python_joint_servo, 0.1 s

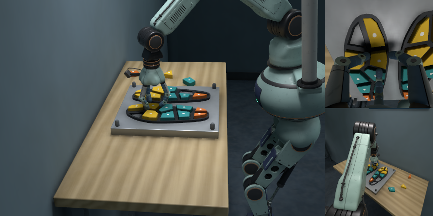R joints -32 40 85 -6 48 158, 482 301 61, 2 -1 -100, -53 -85 -1, 48, tips 0 -32 146, 30 16 147, -26 16 146. Torso joints 291. Base. Camera 240 1673 784, 13 -87 -47, -99 -13 -4
arm.servo_j([-0.553, 0.704, 1.480, -0.105, 0.846, 2.752])
arm.gripper.move(0.048)
arm.move_thumb(0.000, -0.032, 0.146)
arm.move_index(0.030, 0.016, 0.147)
arm.move_middle(-0.026, 0.016, 0.146)
torso.move(0.291)
base.move(0.000, 0.000, 0.000)

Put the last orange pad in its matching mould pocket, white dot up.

arm.gripper.move(0.051)
arm.move_thumb(0.000, -0.034, 0.146)
arm.move_index(0.030, 0.016, 0.146)
arm.move_middle(-0.028, 0.017, 0.146)
